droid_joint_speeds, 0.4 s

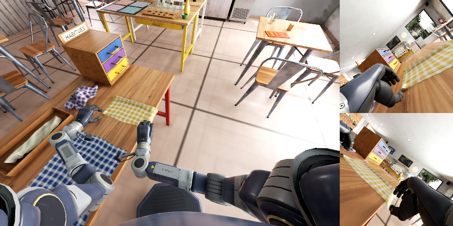R joints -38 13 -34 74 -70 -72 91, 450 101 38, 63 -3 -78, 78 -4 63, 28, tips 14 25 124, 21 69 125, 4 68 125, -13 69 122, -27 71 109. L joints 27 21 20 62 71 -62 -91, 581 376 36, 60 -20 -78, -74 25 -63, 28, tips 15 -25 124, 21 -68 125, 4 -68 125, -13 -69 122, -27 -71 109. Torso joints 590. Base. Head -6 54. Camera 105 -5 661, 58 -6 -81, -10 -100 0

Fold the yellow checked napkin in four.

[-0.03, -0.02, 0.00, 0.28, 0.06, -0.13, -0.24, 0.64, 0.000, -0.007, 0.000, 0.000, 0.007, 0.000, 0.000, 0.004, 0.000, 0.000, 0.006, 0.000, 0.000, 0.008, 0.000, 0.02, -0.04, -0.01, 0.30, -0.10, -0.11, 0.27, 0.64, 0.000, 0.004, 0.000, 0.000, -0.006, 0.000, 0.000, -0.006, 0.000, 0.000, -0.006, 0.000, 0.000, -0.005, 0.000, 0.000, 0.000, 0.000, 0.000, 0.00, 0.00]
